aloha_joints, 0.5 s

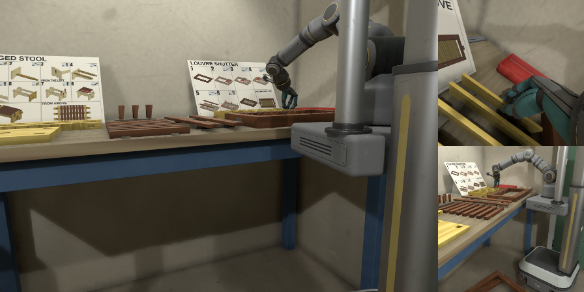R joints 6 49 30 74 -69 65 127, 629 22 834, 25 7 -97, 25 -97 0, 1, tips 14 31 105, 23 43 105, 4 45 104. Torso joints 455. Base. Camera -605 500 893, 98 -13 -17, -14 -99 -2
[0.108, 0.853, 0.517, 1.298, -1.198, 1.135, 2.214, 0.01, 0.014, 0.031, 0.105, 0.023, 0.043, 0.105, 0.004, 0.045, 0.104, 0.455, 0.000, 0.000, 0.000]

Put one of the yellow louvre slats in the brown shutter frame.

[0.115, 0.827, 0.526, 1.291, -1.179, 1.152, 2.182, 0.00, 0.015, 0.052, 0.096, 0.016, 0.031, 0.099, 0.003, 0.041, 0.102, 0.455, 0.000, 0.000, 0.000]
